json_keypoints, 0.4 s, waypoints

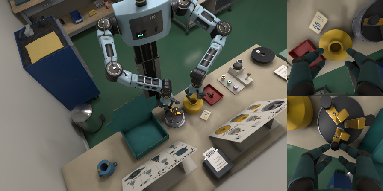R 450 -8 98, 1 0 -100, 59 -81 0, 21, tips 18 -19 131, 19 19 131, -19 16 130, -19 -16 130. L 463 178 128, 0 0 -100, -24 -97 0, 53, tips 19 35 131, 19 -35 131, -19 -34 131, -19 35 131. Base. Camera 997 -176 1138, -55 3 -84, 27 95 -15
{"right": {"points": [448.9, -8.2, 217.8, 437.5, 8.3, 97.7, 461.7, -25.1, 97.9], "thumb": [18.4, -18.9, 130.8], "index": [18.6, 18.5, 131.0], "middle": [-18.6, 15.8, 129.6], "ring": [-18.6, -15.8, 129.7]}, "left": {"points": [462.9, 178.2, 248.3, 454.0, 142.8, 128.2, 471.8, 213.9, 128.3], "thumb": [18.8, 34.7, 130.8], "index": [18.6, -34.8, 131.0], "middle": [-18.6, -34.5, 130.9], "ring": [-18.6, 34.7, 130.9]}, "base": [0.0, 0.0, 0.000]}

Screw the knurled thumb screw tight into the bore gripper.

{"right": {"points": [460.9, -15.4, 217.4, 441.2, -12.4, 97.4, 481.5, -19.4, 97.5], "index": [18.6, 18.6, 130.9], "middle": [-18.6, 18.0, 130.9], "ring": [-18.6, -18.0, 130.8]}, "left": {"points": [463.0, 178.0, 248.2, 454.9, 142.6, 128.0, 472.3, 214.2, 128.4], "thumb": [18.8, 34.6, 130.5], "middle": [-18.6, -34.8, 130.9], "ring": [-18.6, 34.0, 131.7]}, "base": [0.0, -0.2, -0.001]}
